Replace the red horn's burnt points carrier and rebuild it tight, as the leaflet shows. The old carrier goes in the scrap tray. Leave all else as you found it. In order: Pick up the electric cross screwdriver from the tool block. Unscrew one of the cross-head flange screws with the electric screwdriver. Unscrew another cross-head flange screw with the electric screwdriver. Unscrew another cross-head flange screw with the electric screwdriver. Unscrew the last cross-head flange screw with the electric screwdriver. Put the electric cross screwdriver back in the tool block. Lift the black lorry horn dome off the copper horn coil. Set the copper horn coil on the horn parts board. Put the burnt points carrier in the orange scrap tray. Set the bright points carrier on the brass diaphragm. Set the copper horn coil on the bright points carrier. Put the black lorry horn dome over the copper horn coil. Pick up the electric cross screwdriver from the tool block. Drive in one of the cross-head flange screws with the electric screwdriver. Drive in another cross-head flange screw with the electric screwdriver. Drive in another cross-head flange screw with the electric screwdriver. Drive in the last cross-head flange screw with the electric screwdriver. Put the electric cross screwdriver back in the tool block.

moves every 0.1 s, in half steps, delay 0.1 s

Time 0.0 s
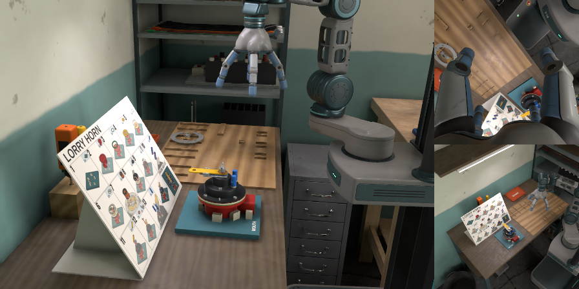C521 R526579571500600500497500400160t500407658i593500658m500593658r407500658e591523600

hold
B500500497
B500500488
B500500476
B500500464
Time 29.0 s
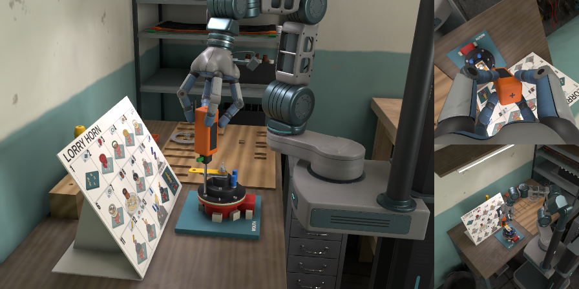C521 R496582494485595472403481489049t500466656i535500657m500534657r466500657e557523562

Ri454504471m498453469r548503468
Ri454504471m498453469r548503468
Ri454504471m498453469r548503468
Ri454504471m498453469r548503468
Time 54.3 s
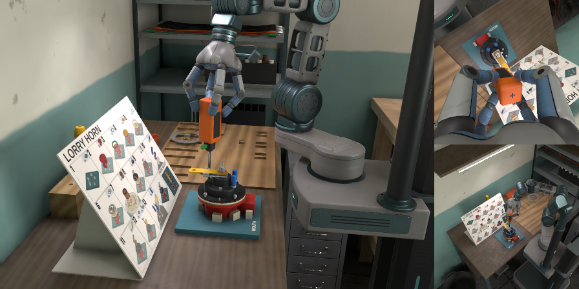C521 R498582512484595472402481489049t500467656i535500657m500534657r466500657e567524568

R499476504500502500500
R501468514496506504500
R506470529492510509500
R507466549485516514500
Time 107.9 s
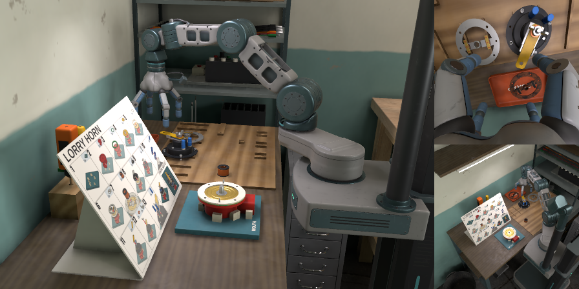C521 R451622620500600500412500453137t500422657i578500657m500579658r423500657e515548589

R510502506500498500500t500505500i495500500m500496500r506500500
R513502506500496500500t500504500i495500500m500496500
R513502506t500505500i495500500m500495500r506500500
R510502506500498500500t500504500i495500500m500495500
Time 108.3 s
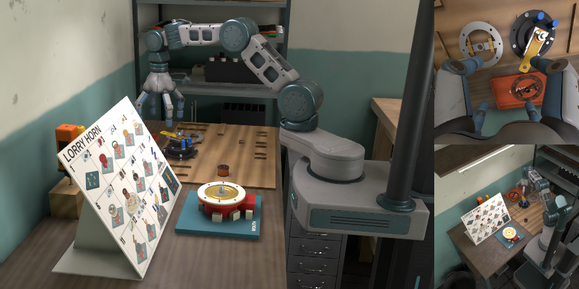C521 R453622621500600500413500451127t500428657i572500657m500574658r429500657e518547590

R510504504t500505500i495500500m500495500r505500500
R512504505500498500500t500504500i495500500m500495500
R513502506500498500500t500505500i495500500m500495500r506500500
R512504508500498500500t500504500i495500500m500495500
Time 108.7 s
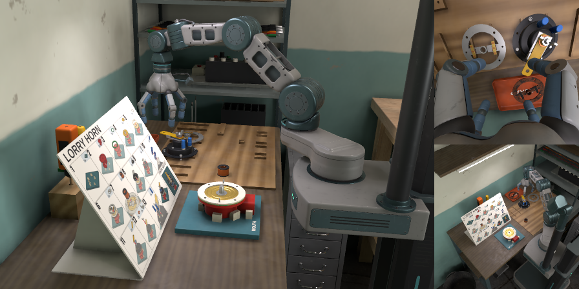C521 R456623622500600500414500450116t500434657i567500657m500568658r433500657e519546590

R509504505500496500500t500505500i495500500m500495500r506500500
R509504505t500504500i495500500m500495500
R512502505500498500500t500505500i495500500m500495500r505500500
R513504506500498500500t500504500i495500500m500495500r504500500
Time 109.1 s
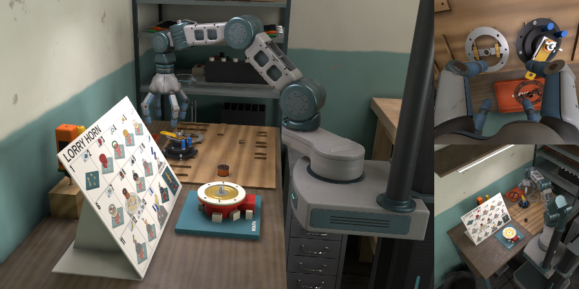C521 R458624623500600500415500448106t500439657i562500657m500564658r439500657e521545591

R512504505t500505500i495500500m500495500r505500500
R512504505500498500500t500504500i495500500m500495500r505500500
R512504505500496500500t500505500i495500500m500495500r505500500
R512504508t500504500i495500500m500495500r505500500
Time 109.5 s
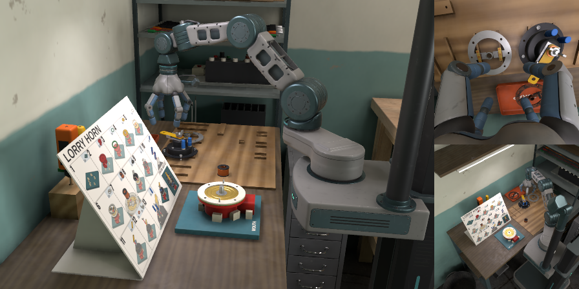C521 R460625625500600500416500446094t500445657i556500657m500558658r444500657e523544591

R510504506500498500500t500505500i495500500m500495500r505500500
R510504506t500504500i495500500m500495500r505500500
R512504505500498500500t500505500i495500500m500495500r505500500
R512504505500498500500t500505500i495500500m500495500r505500500
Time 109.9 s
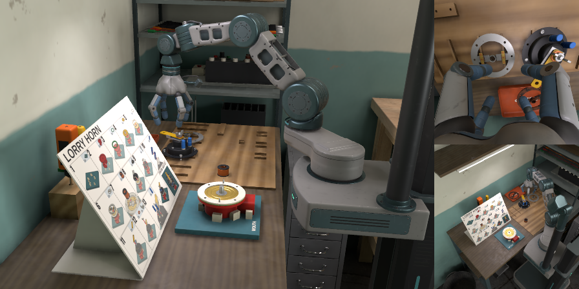C521 R463626626500600500416500445083t500450657i550500657m500552658r450500657e525544592

R512506505500496500500t500505500i495500500m500495500r505500500
R510506506t500504500i495500500m500495500r505500500
R510506506t500505500i495500500m500495500r505500500
R512504505500498500500t500504500i495500500m500495500r505500500
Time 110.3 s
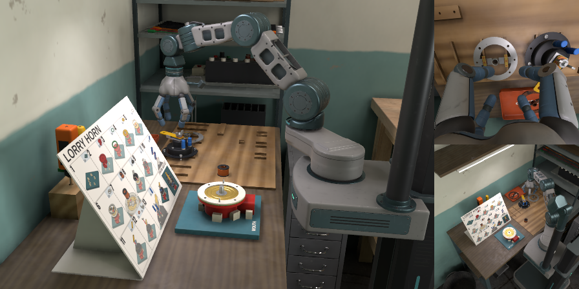C521 R465627627500600500417500444074t500455657i546500657m500547658r455500657e526544593

R512506505t500505500i495500500m500495500r505500500
R512506505500498500500t500504500i495500500m500494500r505500500
R510506506500498500500t500505500i495500500m500494500r505500500
R512504508500496500500t500504500i495500500m500495500r505500500
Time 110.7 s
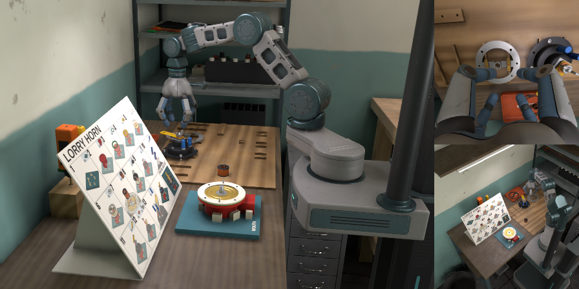C521 R467628629500600500418500442060t500461657i539500657m500540658r461500657e528543594

R513506506t500505500i495500500m500495500r505500500
R512506505t500504500i495500500m500495500r505500500
R510506504500498500500t500506498i491500497m500490497r509500497
R510506506500496500500t500516494i476500490m500475490r524500490
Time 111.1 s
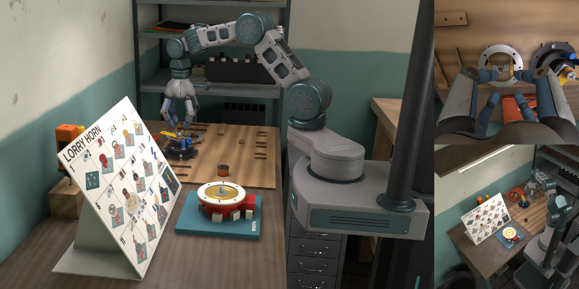C521 R470629630500600500420500441048t500467657i533500657m500534657r467500657e529543594

R510506506t500504500i496500500m500496500r504500500
R512506505500498500500t500500502i501500503m500501502r499500503
R510506504t500496502i505500503m500505503r495500503
R507504504500498500500t500508497i487500495m500487495r512500495
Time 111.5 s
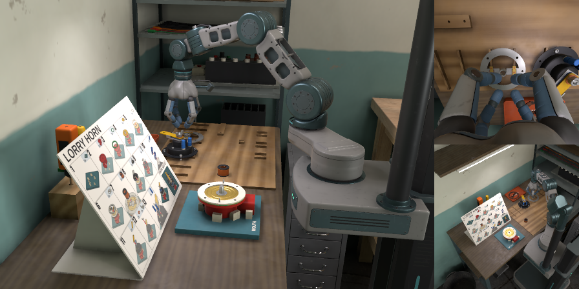C521 R472631631500600500421500439036t500472657i526500656m500527656r474500656e531542595

Rt500499501i501500501m500502501r499500501
Rt500507498i489500496m500490496r511500496
Rt500495502i507500503m500507503r493500503
Rt500498502i507500503m500505503r493500503
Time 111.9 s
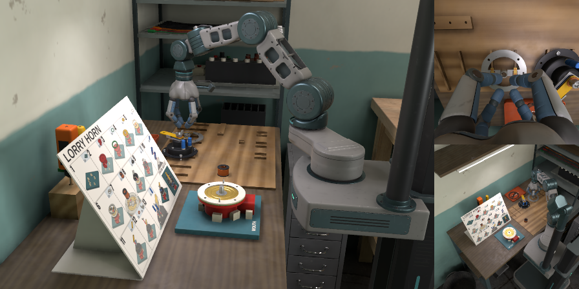C521 R473631631500600500421500439024t500477655i519500654m500520654r481500654e531542595

R501502501t500498501i503500502m500503502r497500502
R506504502t500510496i486500494m500487494r514500494
R512506505500498500500t500505500i497500501m500497501r503500501
R513506506t500507497i490500495m500489495r510500495
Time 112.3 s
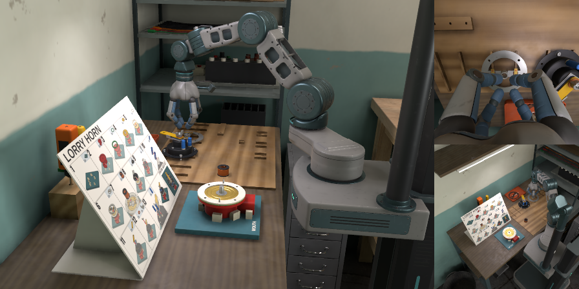C521 R473632632500600500421500439021t500479655i518500654m500519654r482500654e531542595

R509506505500498500500t500498503i506500504m500505504r494500504
Rt500506497i490500495m500490495r510500495
Rt500497503i506500504m500506504r494500504
Rt500506497i491500496m500491496r509500496
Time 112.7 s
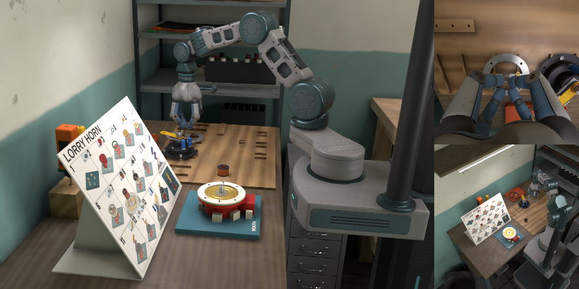C521 R475633632500600500422500438013t500482655i514500654m500514654r486500653e532542596

Rt500495503i508500504m500508504r492500504
R500502500
R501518501
R501534501
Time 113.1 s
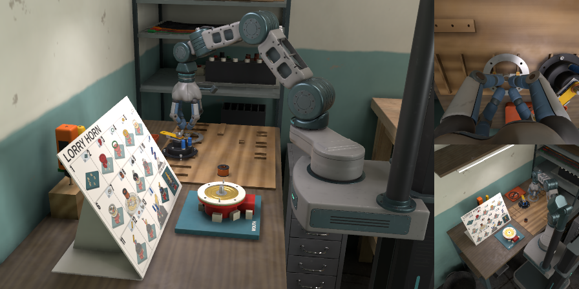C521 R475634633500600500422500438023t500478658i520500657m500521657r480500657e532543596

R501538501e496518510
R500532500i501500500
R500518500
hold
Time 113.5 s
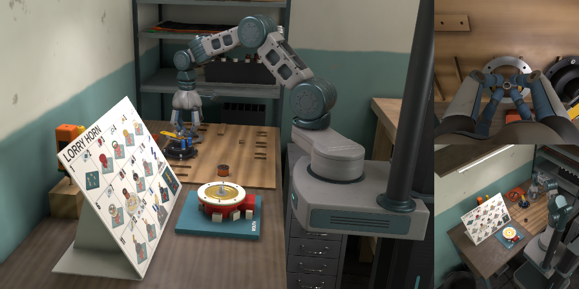C521 R475640633500600500422500438025t500478658i522500657m500522657r479500657e531546598

hold
Rt500506500i495500500m500495500r505500500
hold
Rt500506499m500495500
Rt500501499i495500500m500495500r505500500
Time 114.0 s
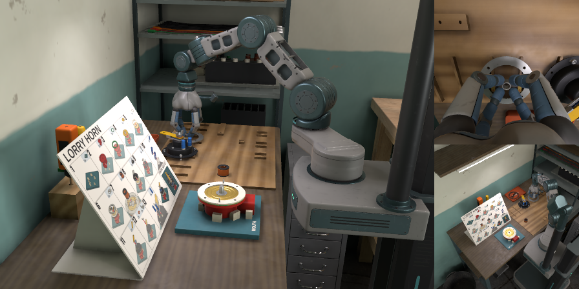C521 R475641633500600500422500438018t500482658i519500657m500519657r481500657e531546598

Rt500502499i498500499m500498499r502500499
Rt500506498i494500497m500494497r506500497
Rt500508497i490500495m500490495r510500495
Rr510500495
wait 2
R500480500
R500458500
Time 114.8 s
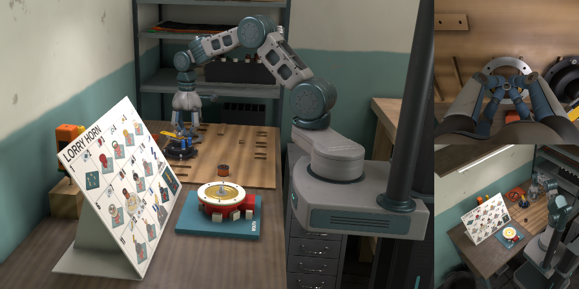C521 R475640633500600500422500438016t500482658i518500658m500518658r482500658e531546598

R501430499
R501416493
R504424477
R512442457
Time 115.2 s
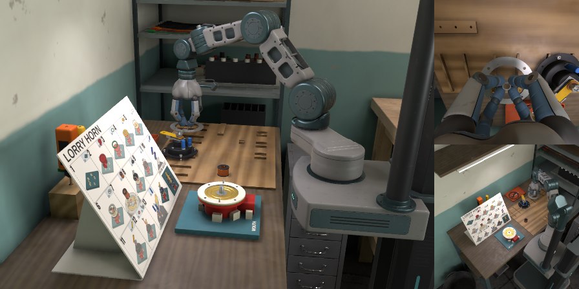C521 R475628632499600500422499438016t500482658i518500658m500518658r482500658e534541595

R517464430
R523478408
R525488394
R526490389
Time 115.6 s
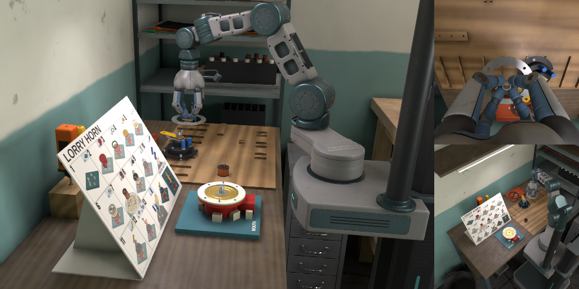C521 R479619616499600500422500438016t500482658i518500658m500518658r482500658e543532584

R526490387
R526490387
R526492387
R526494387
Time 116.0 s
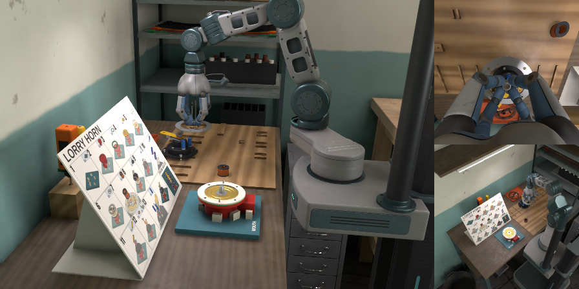C521 R484617592499600501422500438016t500482658i518500658m500518658r482500658e552526575

R526494387e533490475
R527494385
R529496386
R526498387
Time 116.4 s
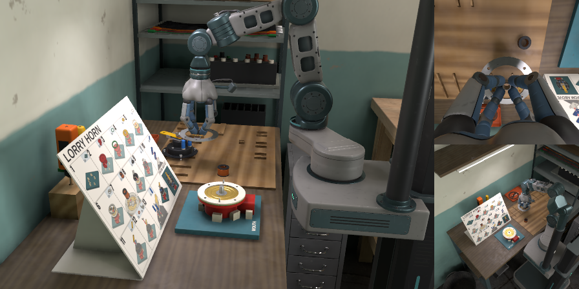C521 R490616569499600501422500438016t500482658i518500658m500518658r482500658e558524569

R525500385
R526500387
R526502387
R525502385
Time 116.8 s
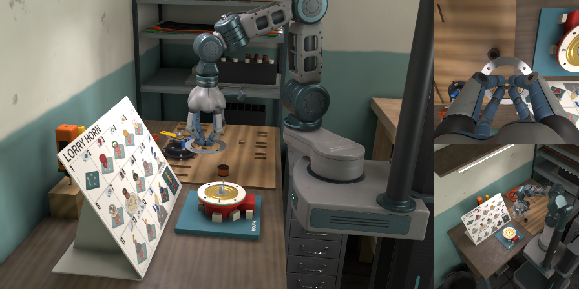C521 R496616545499600501422500438016t500482658i518500658m500518658r482500658e559523566

R526502387
R526502387499498499500
R528504388
R525504391
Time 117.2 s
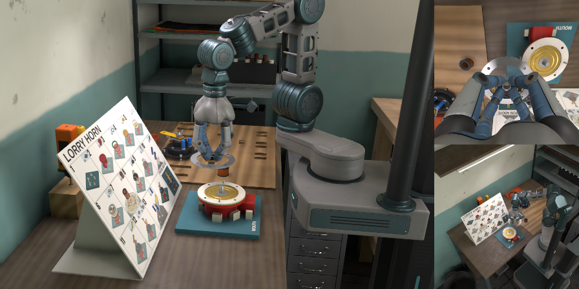C521 R501617521500600501422500437016t500482658i518500658m500518658r482500658e553523560

R522504407
R516508428
R512518457
R506524478
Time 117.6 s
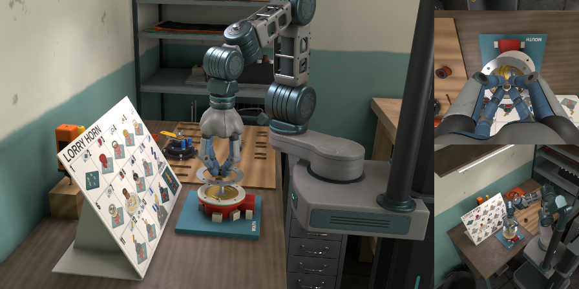C521 R505619503500600500422500437016t500482658i518500658m500518658r482500658e548524552

R501516493
R501506499
hold
hold
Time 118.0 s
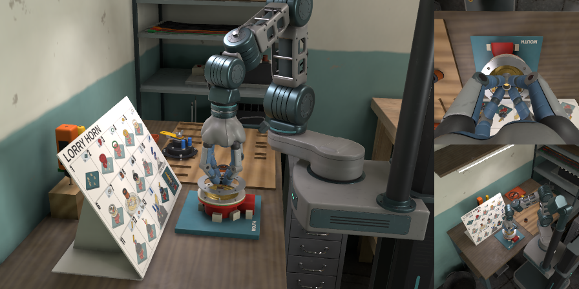C521 R506622501500600500422500437016t500482658i518500658m500518658r482500658e547524551

hold
R499504501
R499510501
R499512501
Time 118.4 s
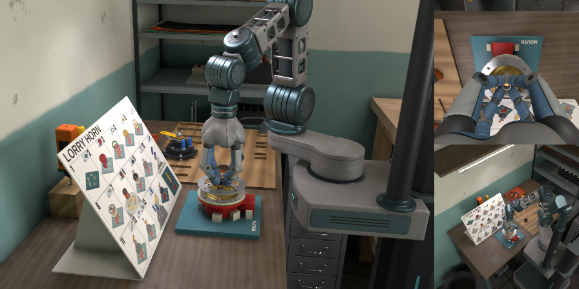C521 R506623501500600500422500437016t500482658i518500658m500518658r482500658e547524551

R500510500
R500510500
R500510500
R500510500
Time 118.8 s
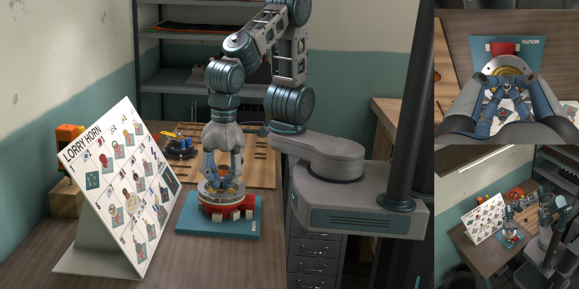C521 R505625501500600500422500437016t500482658i518500658m500518658r482500658e546524550

R500508500
R500508500
R500508500
hold
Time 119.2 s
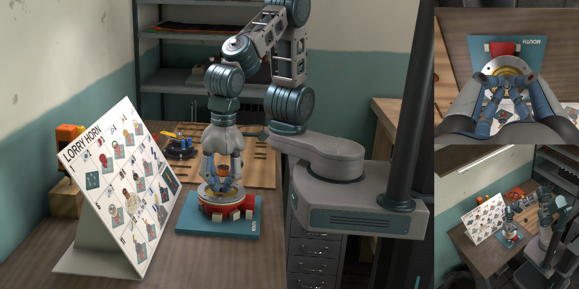C521 R505628501500600500422500437016t500482658i518500658m500518658r482500658e545524549

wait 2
R500500500t500507497i492500496m500492496r509500496
Rt500502498i497500497m500497497r504500497
Rt500497499i502500499m500502499r498500499
Rt500496500i504500500m500504500r496500500
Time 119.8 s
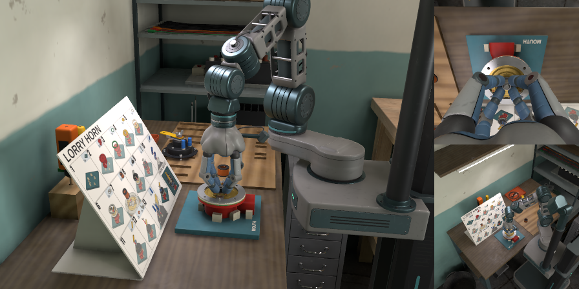C521 R505628501500600500422500437017t500482658i518500657m500518657r482500658e545524549

Rt500495500i504500500m500505500r495500500
Rt500497500m500503500r497500500
Rt500499500i501500500m500501500r499500500
hold
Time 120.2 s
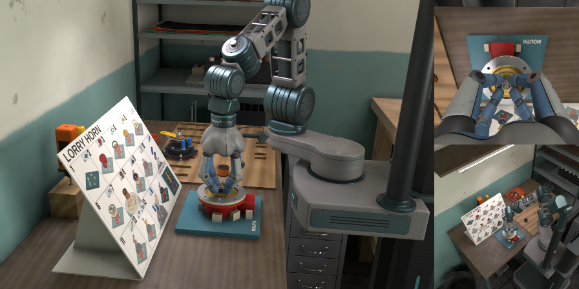C521 R505628501500600500422500437025t500478657i522500657m500522657r478500657e545524549

hold
R500480500
R500462503i501500500m500501500r499500500
R501460514500504500500
R502470528501506499500t500498500i503500500m500502500r498500500
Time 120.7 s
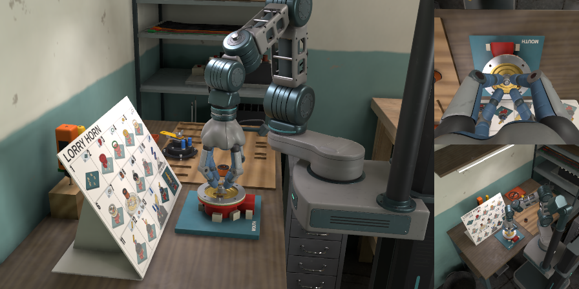C521 R506622502500600500422499438026t500478657i522500657m500522657r478500657e547524552

R502488552501510499500i502500500m500502500r498500500
R503506572500516500500t500496500i504500500m500504500r496500500
R504518589500520500500
R501520598500520500500t500495500i504500500m500505500r495500500
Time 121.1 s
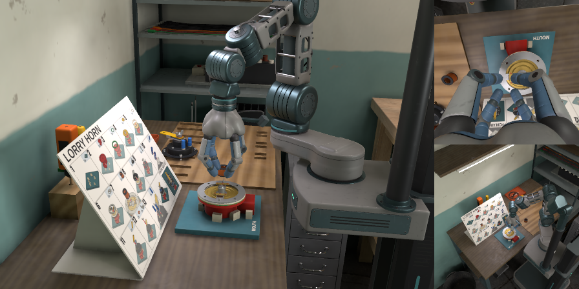C521 R506622516500600500416500446032t500474658i526500657m500526657r474500657e553523559

R503520602500522500500t500497500m500503500r497500500
R503522602500522500500t500496500i504500500m500504500r496500500
R503522602500522500500t500497500r497500500
R502520600503522500500t500496500i505500500m500504500r496500500
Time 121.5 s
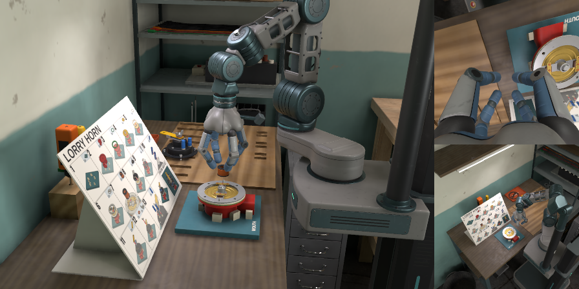C521 R507626535500600499409500458040t500470658i529500657m500529657r471500657e560523565

R503518596503520500500
R504518589500518500500t500497500i503500500m500503500r497500500
R503516572500516500500i502500500m500502500
R501510549501512501500
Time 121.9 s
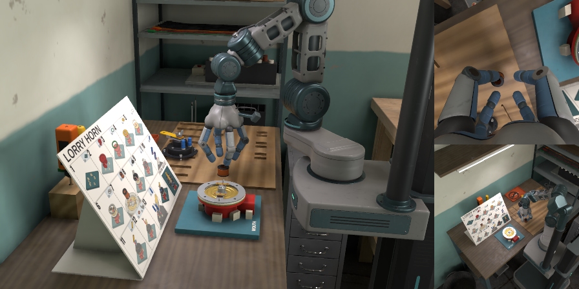C521 R507630556500600499404500473048t500466658i533500657m500533657r467500658e565523569

R500504524
hold
hold
hold
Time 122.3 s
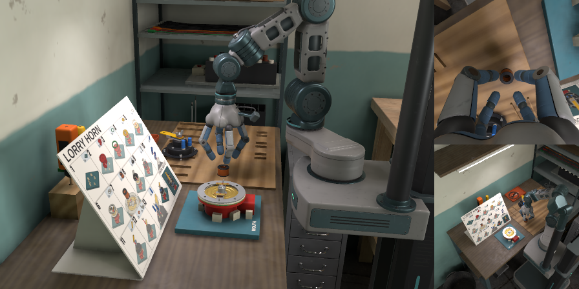C521 R507631560499600500403499476049t500466658i534500657m500534657r466500658e565523569

R500522500
R501542499e469506499
R500548497e467510500
R500538500e474510499
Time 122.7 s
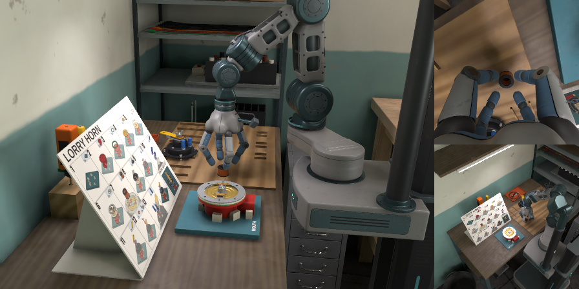C521 R507638559500600500403500475049t500466658i534500657m500534657r466500658e560524569

R500520500
hold
R501500501
R501500501t500505500i495500500m500495500r505500500
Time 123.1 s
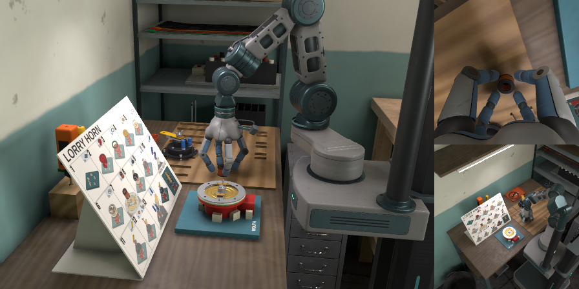C521 R507640559500600500403500475049t500466658i534500657m500534657r466500658e559525569

hold
Rt500505500r505500500
Rt500505500i495500500m500495500r505500500
Rt500505500i495500500m500495500r505500500
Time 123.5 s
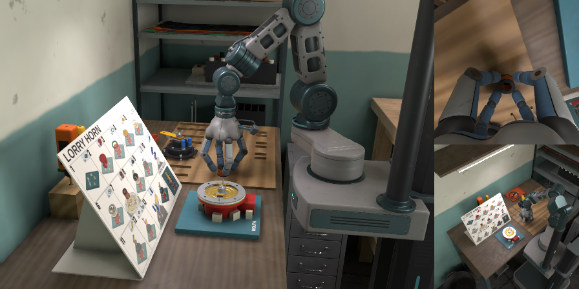C521 R507640559500600500403499475038t500472658i529500657m500529657r472500658e559525569

Rt500505500m500495500r505500500
Rt500505500i495500500m500495500r505500500
Rt500501500i495500500m500498500r502500500
Rt500502499i498500499m500498499r503500499
Rt500505498i494500497m500493497r507500497
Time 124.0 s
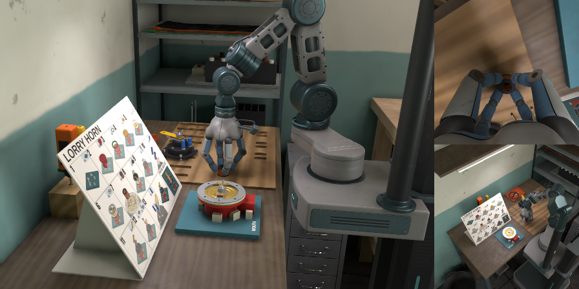C521 R507640559500600500403499475030t500476658i525500658m500525658r476500658e559525569

Rt500506497i493500496m500492496r509500496
hold
hold
hold
R500480500
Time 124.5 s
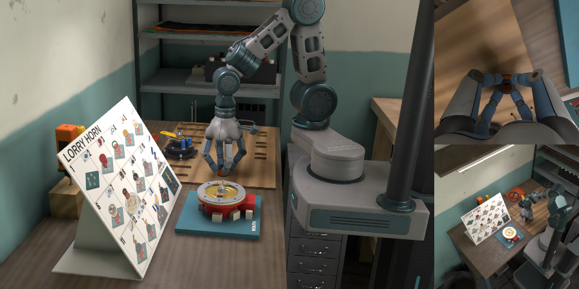C521 R507640559500600500403500475029t500476657i524500657m500524657r476500657e559525569

R500456500
R500430497
R500416492
R500418476t500506498i492500497m500491497r509500496
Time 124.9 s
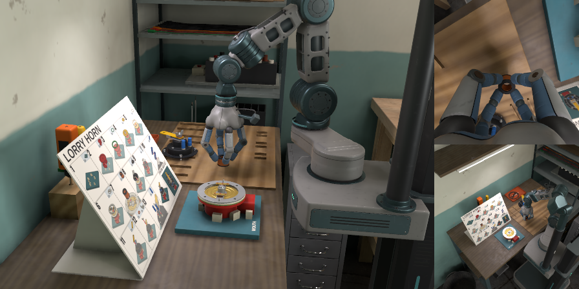C521 R507627559499600500403499476029t500476657i524500657m500524657r476500657e568524570

R499434456t500507497i491500496m500490496r510500495
R497458431i490500496r511500495
R495478410500500497500
R494492398
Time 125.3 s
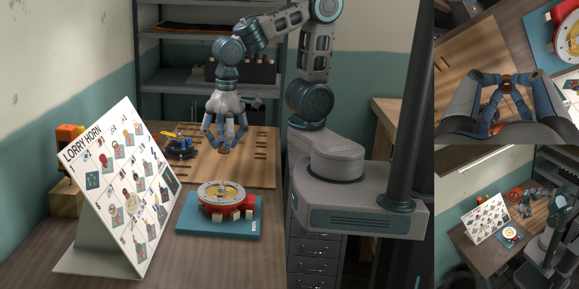C521 R507618545499600500403500476029t500477657i524500657m500524657r477500657e569523570

R497498395
R498500394
R498500394
R497500395
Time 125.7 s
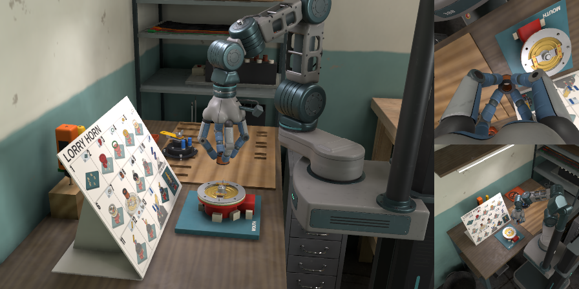C521 R506617523500600500403500476029t500477657i524500657m500524657r477500657e558523564

R497500398
R496500411
R497502428
R500510455
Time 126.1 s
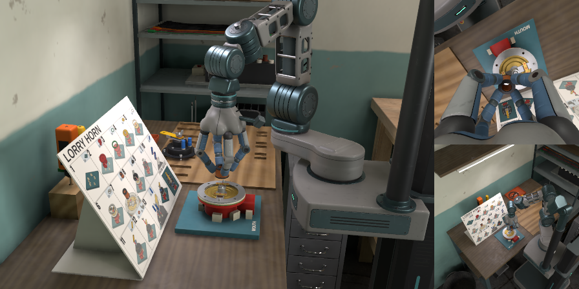C521 R506618506500600501403500476029t500477657i524500657m500524657r477500657e551524556

R502518477
R501514493
R499506499
hold
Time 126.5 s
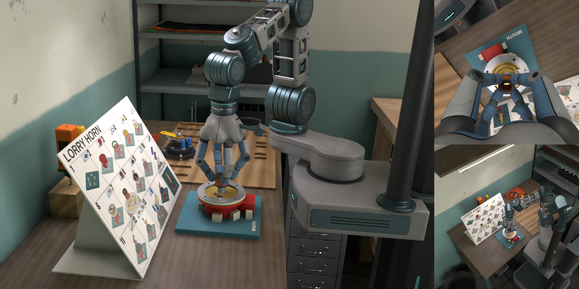C521 R505620501500600500403500476029t500477657i524500657m500524657r477500657e547524551

hold
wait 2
R501502501
R500504503
R500506503
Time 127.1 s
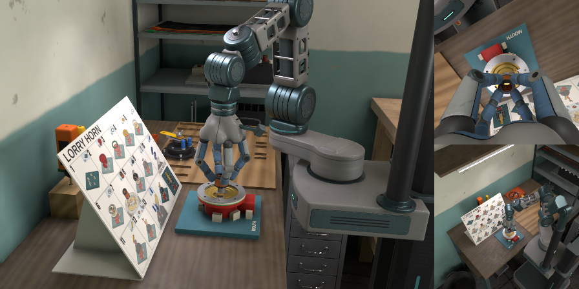C521 R506621501500600500403500476029t500477657i524500657m500524657r477500657e547524551

R500508500
R500510500
R500510500
R500512500
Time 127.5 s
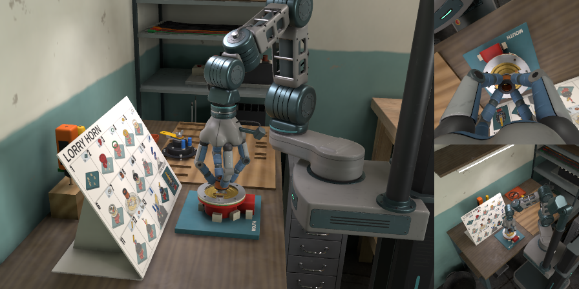C521 R506623502500600500403500476029t500477657i524500657m500524657r477500657e546524551

R500514500
hold
hold
hold
